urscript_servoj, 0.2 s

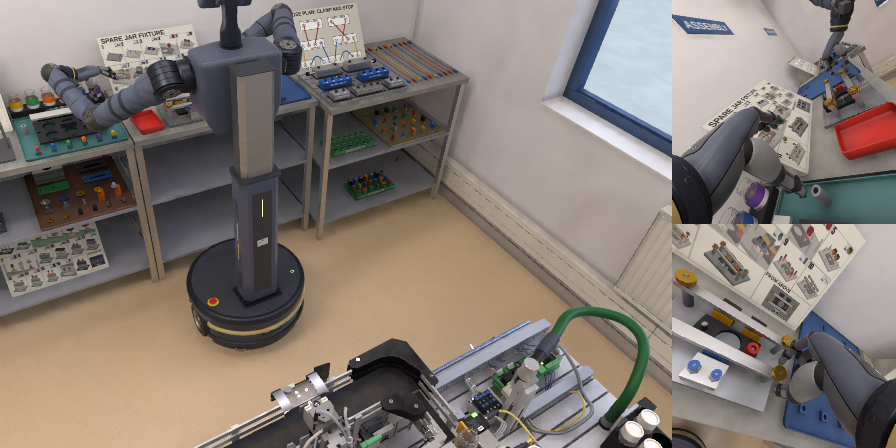R joints 97 27 -121 125 -138 77 -63, 455 -80 88, 1 0 -100, 100 -10 1, 16, tips 10 25 125, 20 69 126, 6 45 69, -10 42 62, -22 41 56. L joints 39 39 -6 63 101 -92 -76, 582 329 143, 15 -48 -86, -25 83 -50, 96, tips 15 12 123, 21 -106 124, 4 -106 125, -13 -107 122, -28 -104 102. Torso joints 733. Base. Camera -1597 701 1247, 61 -45 -65, -53 -84 8
servoj([1.7013, 0.4780, -2.1087, 2.1856, -2.4065, 1.3510, -1.0994]) # right
rq_move(211) # right
set_thumb([0.010, 0.025, 0.125]) # right
set_index([0.020, 0.069, 0.126]) # right
set_middle([0.006, 0.045, 0.069]) # right
set_ring([-0.010, 0.042, 0.062]) # right
set_little([-0.022, 0.041, 0.056]) # right
servoj([0.6720, 0.6830, -0.0961, 1.0947, 1.7708, -1.5996, -1.3317]) # left
rq_move(0) # left
set_thumb([0.015, 0.012, 0.123]) # left
set_index([0.021, -0.106, 0.124]) # left
set_middle([0.004, -0.106, 0.125]) # left
set_ring([-0.013, -0.107, 0.122]) # left
set_little([-0.028, -0.104, 0.102]) # left
set_torso([0.733])
set_base([0.000, 0.000, 0.0000])

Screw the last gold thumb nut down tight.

rq_move(239) # right
set_thumb([-0.002, 0.033, 0.125]) # right
set_index([0.032, 0.061, 0.126]) # right
set_middle([0.006, 0.045, 0.068]) # right
set_base([0.000, 0.000, 0.0001])
